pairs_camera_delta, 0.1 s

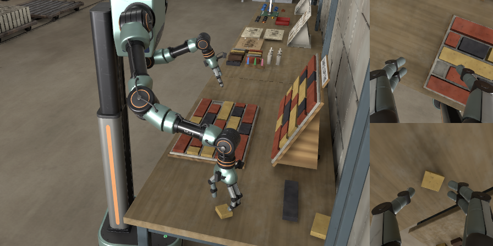R 133 265 1331, -1 88 48, 67 36 -65, 66, tips 0 -42 145, 12 41 147, -12 41 146. L 187 -235 2064, 40 75 53, 7 55 -83, 102, tips 0 60 146, 12 -59 147, -12 -59 147. Base. Camera 1791, 0 -88 -48

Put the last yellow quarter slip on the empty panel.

R: position x=+1 y=+1 z=+1 rotation rx=+0.0 ry=+7.4 rz=+4.1 grip=+1 thumb thumb_x=+0 thumb_y=+0 thumb_z=+0 index index_x=+0 index_y=+0 index_z=+0 middle middle_x=+0 middle_y=+0 middle_z=+0 | L: position x=+0 y=+0 z=+0 rotation rx=-0.1 ry=+0.0 rz=+0.0 grip=+1 thumb thumb_x=+0 thumb_y=+0 thumb_z=+0 index index_x=+0 index_y=+0 index_z=+0 middle middle_x=+0 middle_y=-1 middle_z=+0 | base forward=+0 left=+0 turn_left=+0.0
